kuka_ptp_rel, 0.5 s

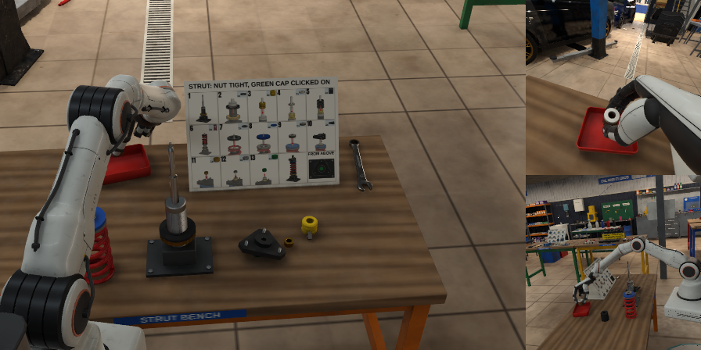R joints 0 58 66 47 42 -59, 841 159 788, -11 44 -89, 97 24 0, 30, tips 22 40 176, 34 91 178, 9 92 178, -15 61 79, -31 60 73. Torso joints 465. Base. Camera -550 -407 1861, 77 9 -63, 13 -99 2

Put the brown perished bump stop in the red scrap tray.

PTP_REL {A1 0.19, A2 3.49, A3 1.49, A4 7.06, A5 -3.06, A6 -6.68}
GRIP(15.5)
SET_thumb({thumb_x 0.0, thumb_y -2.8, thumb_z 1.2})
SET_index({index_x 0.3, index_y 1.5, index_z 0.3})
SET_middle({middle_x 0.3, middle_y 1.7, middle_z 0.8})
